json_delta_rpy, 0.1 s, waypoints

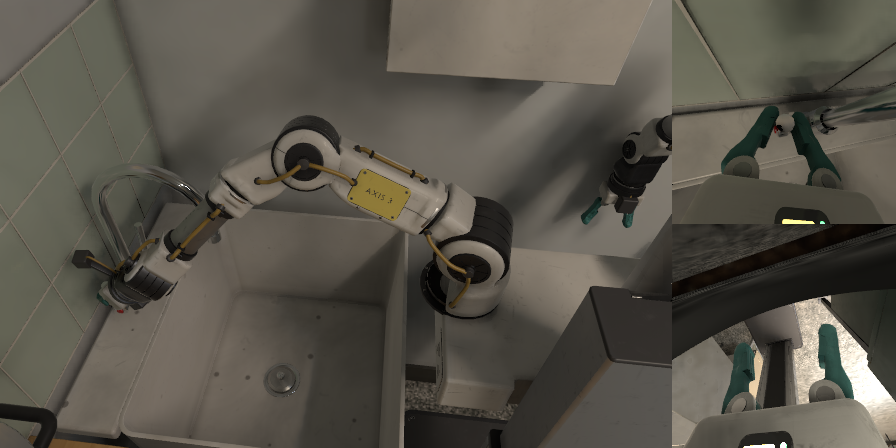R 385 -177 936, 0 0 -100, 0 -100 0, 72. L 49 793 969, 25 69 -68, 94 -34 0, 12. Camera -445 325 1718, 69 8 -72, 12 -99 1

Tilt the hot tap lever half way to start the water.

{"right": {"position": {"x": -0.1, "y": 0.3, "z": 0.0}, "rotation": {"roll": 0.1, "pitch": -0.1, "yaw": 0.0}}, "left": {"position": {"x": -2.9, "y": -5.6, "z": 0.2}, "rotation": {"roll": 0.3, "pitch": 0.0, "yaw": 0.1}, "grip": 0.13}}
